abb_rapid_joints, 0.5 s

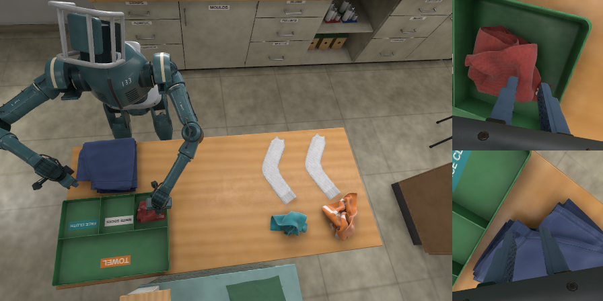R joints 83 54 -85 106 -94 91 -84, 448 -247 161, 0 0 -100, -70 -72 0, 30. L joints 83 20 -101 56 -77 68 33, 591 113 70, 0 -22 -97, 1 97 -22, 26. Torso joints 413. Base. Camera 828 318 1323, -37 12 -92, 13 99 8
T_ROB_R: MoveAbsJ [83.0,54.4,-84.6,106.3,-94.2,90.8,-84.2], vmax, fine, tool0;
T_ROB_R: g_MoveTo 30.1;
T_ROB_L: MoveAbsJ [82.8,20.0,-100.6,56.1,-77.2,67.9,32.6], vmax, fine, tool0;
T_ROB_L: g_MoveTo 26.2;
Set_torso [413.1];
Set_base [0.0,0.0,0.0];

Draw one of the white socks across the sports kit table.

T_ROB_L: MoveAbsJ [88.2,17.8,-102.4,59.6,-79.2,73.2,39.7], vmax, fine, tool0;
Set_base [0.0,-0.1,0.0];
